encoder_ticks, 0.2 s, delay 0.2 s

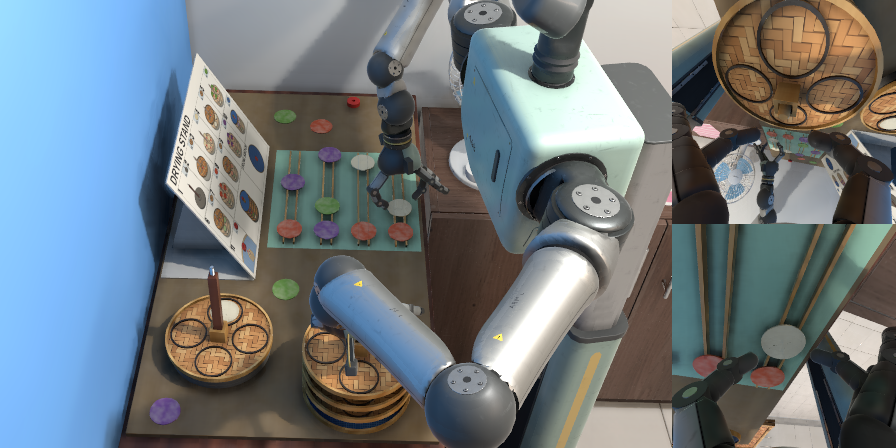R joints 78 99 -128 140 -50 -22 -77, 165 -335 42, -7 19 -98, -97 -24 3, 57, tips 0 -38 135, 23 102 129, 0 36 137, -23 100 131. L joints 95 53 -107 128 -56 16 -27, 346 103 186, -26 -45 -86, 95 -26 -15, 49, tips 0 35 130, 23 -103 129, 0 -32 132, -23 -103 129. Torso joints 846. Camera 559 983 1332, -13 -69 -71, -99 16 2
2939,3175,593,3636,1478,1795,1175,57,0,-38,135,23,102,129,0,36,137,-23,100,131,3129,2648,826,3504,1416,2234,1744,49,0,35,130,23,-103,129,0,-32,132,-23,-103,129,846

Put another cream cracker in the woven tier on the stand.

2847,3158,653,3616,1526,1793,1155,57,0,-38,135,23,102,129,0,36,137,-23,103,128,3131,2648,827,3505,1415,2236,1746,50,0,35,130,23,-103,129,0,-33,132,-23,-103,129,844
